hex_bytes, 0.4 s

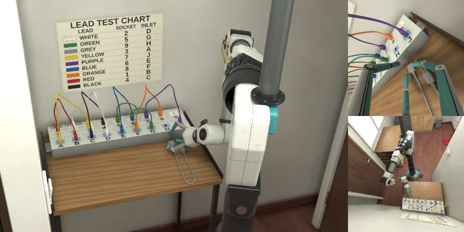R 36 1255 1700, -48 57 66, 32 82 -47, 39, tips 0 -26 199, 22 13 200, -22 13 200. Base. Camera 2116, 2 56 83, 100 -3 0

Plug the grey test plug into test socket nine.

8018088107F18037F9C70800800800800800800800800800800800800
